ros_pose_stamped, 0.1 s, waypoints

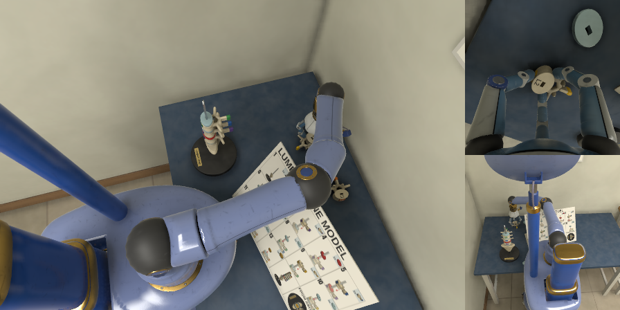R 573 291 23, 0 0 -100, -96 -27 0, 36, tips 0 -23 146, 24 13 146, -25 14 146. Base. Camera 208 -142 1001, 8 41 -91, 97 -25 -3
pose: {position: {x: 0.5734, y: 0.2915, z: 0.0230}, orientation: {x: 0.798, y: -0.603, z: 0.000, w: 0.003}}
gripper: {position: 0.0364}
thumb: {thumb_x: 0.0000, thumb_y: -0.0229, thumb_z: 0.1460}
index: {index_x: 0.0242, index_y: 0.0131, index_z: 0.1464}
middle: {middle_x: -0.0247, middle_y: 0.0136, middle_z: 0.1464}
base: {forward: 0.0000, left: 0.0000, turn_left: 0.000}

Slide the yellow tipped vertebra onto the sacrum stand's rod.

pose: {position: {x: 0.5733, y: 0.2913, z: 0.0238}, orientation: {x: 0.798, y: -0.603, z: 0.000, w: 0.003}}
gripper: {position: 0.0204}
thumb: {thumb_x: 0.0000, thumb_y: -0.0168, thumb_z: 0.1434}
index: {index_x: 0.0130, index_y: 0.0076, index_z: 0.1422}
middle: {middle_x: -0.0135, middle_y: 0.0076, middle_z: 0.1422}
base: {forward: -0.0002, left: 0.0005, turn_left: 0.000}
